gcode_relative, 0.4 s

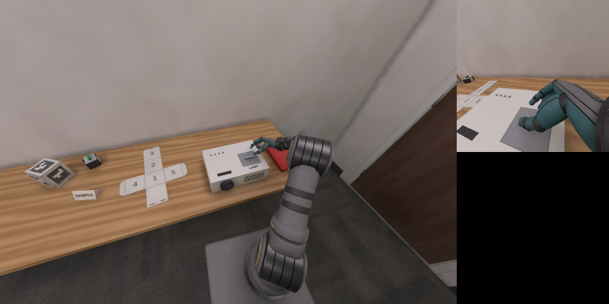R 509 -108 158, -6 82 -58, 100 7 0, 18, tips 13 18 105, 13 60 106, 5 37 63. Base. Camera 18 139 696, 68 -16 -72, -23 -97 0

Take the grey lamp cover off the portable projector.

G91 G1 X4.4 Y-0.7 Z-37.7 A0.1 B0.1 C-0.4 S9.7
M100 (thumb) 0.1 5.8 0.0
M100 (index) 0.1 -5.8 0.0
